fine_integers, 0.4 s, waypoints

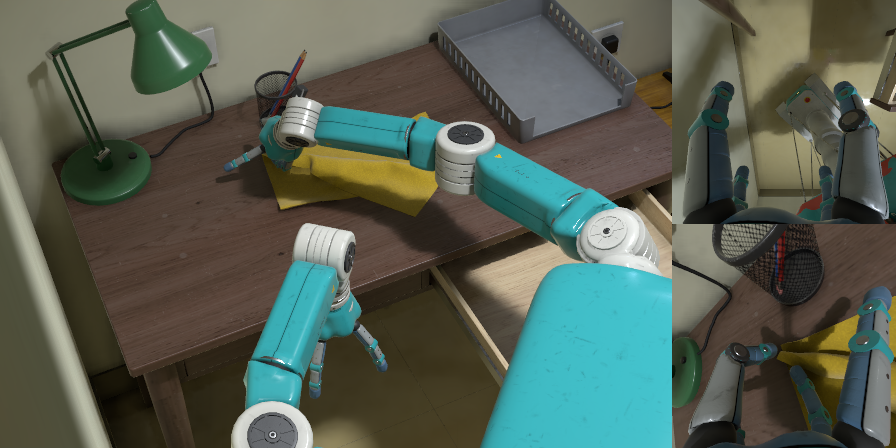R 737 -530 800, 52 -39 -76, -61 45 -65, 25, tips 0 -19 123, 94 0 110, 0 19 123, -93 0 111. L 416 -55 904, 0 0 -100, 0 -100 0, 126, tips 0 73 123, 73 0 123, 0 -73 123, -73 0 123. Camera -19 838 2197, 29 -63 -72, -93 -37 -6
73680,-52987,79969,-12097,23957,-8860,2462,0,-1925,12282,9419,0,11044,0,1877,12274,-9302,0,11141,41559,-5543,90392,-31408,-13,42,12610,0,7273,12311,7281,0,12308,0,-7281,12308,-7281,0,12308

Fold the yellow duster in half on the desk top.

74476,-53770,84599,-12088,23965,-8874,2470,0,-1919,12309,9617,0,10884,0,1888,12321,-9499,0,10940,41549,-5544,90402,-31410,-10,24,12610,0,7274,12311,7282,0,12307,0,-7281,12308,-7281,0,12308
